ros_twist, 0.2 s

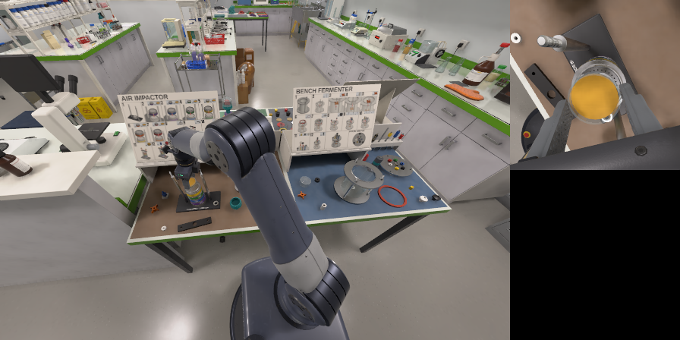R 480 372 183, 3 17 -98, 98 -19 -1, 53. Base. Head -6 49. Camera 19 147 751, 65 -7 -75, -11 -99 0

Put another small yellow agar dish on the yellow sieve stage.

twist: {linear: {x: 0.002, y: -0.004, z: -0.088}, angular: {x: 0.00, y: 0.00, z: 0.00}}
gripper: {position: 0.050}
cmd_vel: {linear: {x: 0.000, y: 0.000}, angular: {z: 0.00}}
head: {pan: 0.00, tilt: 0.00}
